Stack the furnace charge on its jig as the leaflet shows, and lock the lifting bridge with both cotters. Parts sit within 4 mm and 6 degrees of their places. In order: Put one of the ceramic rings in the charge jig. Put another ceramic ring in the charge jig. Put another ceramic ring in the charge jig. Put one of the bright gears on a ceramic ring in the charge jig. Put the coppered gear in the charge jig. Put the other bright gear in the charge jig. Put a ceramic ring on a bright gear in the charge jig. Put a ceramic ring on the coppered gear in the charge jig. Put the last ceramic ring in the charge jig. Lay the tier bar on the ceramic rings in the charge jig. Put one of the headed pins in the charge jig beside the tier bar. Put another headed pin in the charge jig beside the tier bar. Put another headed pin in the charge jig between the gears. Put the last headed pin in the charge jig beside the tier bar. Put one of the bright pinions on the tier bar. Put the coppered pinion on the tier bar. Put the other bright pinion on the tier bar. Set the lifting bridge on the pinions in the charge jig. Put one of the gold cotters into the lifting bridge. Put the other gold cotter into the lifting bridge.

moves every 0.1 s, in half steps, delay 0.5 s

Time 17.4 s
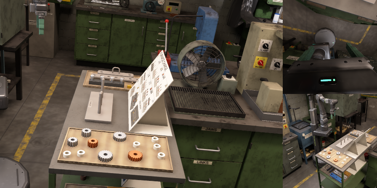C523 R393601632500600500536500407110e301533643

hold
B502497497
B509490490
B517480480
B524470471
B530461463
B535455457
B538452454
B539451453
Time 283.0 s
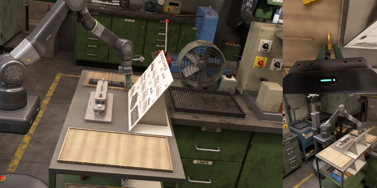C523 R505675674520598504519500402028e426560643

R499498497
hold
hold
hold
hold
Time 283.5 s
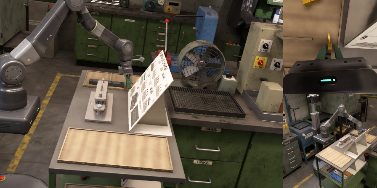C523 R505676674520598504519500402016e426560643

R499494497
R499486497
R499474497
R495462496
R486452491500502500500
R478444485
R463438478500502500500
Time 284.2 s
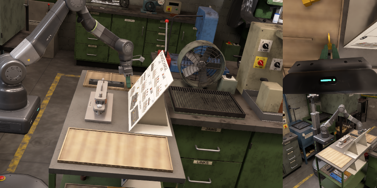C523 R505675673520598504519500402013e426559643

R451436471500504500500
R437440462500506500500
R427446456500506500500
R422456452500504500500
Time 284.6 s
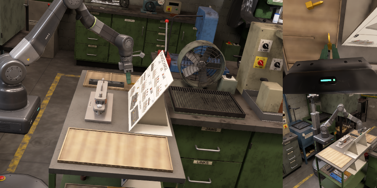C523 R503666672521598504519500402013e420554639

R423464450499504502500
R423472444499506502500
R423478437499506502500
R428484431500506500500
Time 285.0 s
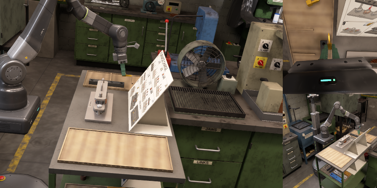C523 R492653666521598503515500401013e407544630

R435488429500506500500
R442498425499506502500
R451506426497504501500
R460514434497504501500
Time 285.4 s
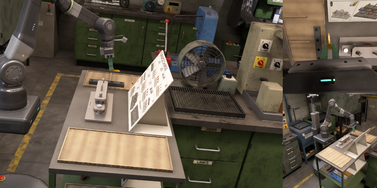C523 R475646654521598503512500401013e391536619

R471520445500504500500
R485520460
R495516475
R499512487
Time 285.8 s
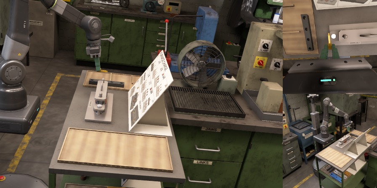C523 R461645639521598502507500400013e378533609

R501508496
hold
R500500500
hold
